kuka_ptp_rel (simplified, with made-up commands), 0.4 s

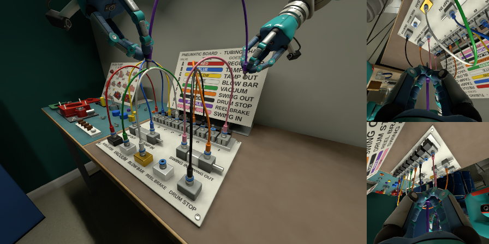R joints 90 57 -81 72 137 -76 -118, 535 -183 244, -13 60 -79, -80 41 44, 1, tips 0 -1 121, 8 0 123, 0 14 121, -13 0 121. L joints 72 46 -40 107 97 -86 -58, 437 78 273, 5 -52 -85, 66 65 -36, 2, tips 0 1 121, 8 0 123, 0 -14 122, -13 0 122. Torso joints 487. Base. Head 0 25. Camera 169 -1 251, 91 0 -43, 0 -100 0

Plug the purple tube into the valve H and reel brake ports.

R: PTP_REL {A1 -2.93, A2 -14.15, A3 -1.12, A4 -18.53, A5 0.53, A6 -9.39, A7 -18.65}
R: GRIP(0.0)
L: PTP_REL {A1 -12.00, A2 1.05, A3 -4.04, A4 16.51, A5 -17.86, A6 11.34, A7 18.73}
L: GRIP(0.0)
L: SET_middle({middle_x -1.0, middle_y 0.5, middle_z -0.9})
SET_torso({t1 -3.7})
SET_base({forward 0.9, left 0.1, turn_left -0.07})
